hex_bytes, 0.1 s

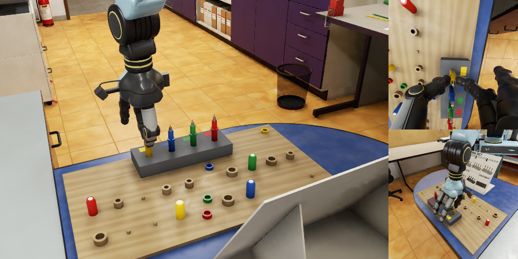R -130 461 796, -1 100 7, -38 -7 92, 7, tips 0 -17 175, 30 99 175, 0 13 178, -30 94 176. Camera 566, -2 49 87, 100 3 0

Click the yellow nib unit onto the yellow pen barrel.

800800800800800800F7B80074285280080080080092B885800800800
